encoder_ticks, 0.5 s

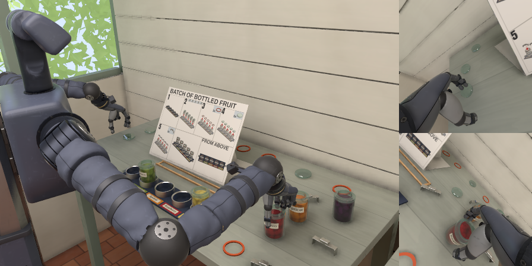R joints 35 67 -33 96 80 -59 -14, 546 -382 72, 0 1 -100, 87 50 0, 78, tips 15 0 124, 24 94 126, 6 94 125, -10 40 66, -22 39 60. L joints 87 109 -101 131 49 -57 61, 370 471 92, 0 0 -100, -91 -42 0, 67, tips 15 -6 124, 24 -87 125, 7 -87 125, -10 -40 66, -21 -39 60. Torso joints 690. Base. Camera -20 -1044 700, 42 81 -40, 87 -48 -6
2443,2808,1670,3135,2961,1373,1891,78,15,0,124,24,94,126,6,94,125,-10,40,66,-22,39,60,3036,3285,897,3543,2604,1403,2744,67,15,-6,124,24,-87,125,7,-87,125,-10,-40,66,-21,-39,60,690,0,0,2048

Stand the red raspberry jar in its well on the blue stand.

2438,2806,1668,3132,2957,1381,1888,69,15,6,124,24,90,126,6,89,125,-10,40,65,-21,38,59,3036,3285,897,3543,2605,1403,2744,67,15,-6,124,24,-88,125,6,-87,125,-10,-40,66,-21,-39,60,690,0,0,2048
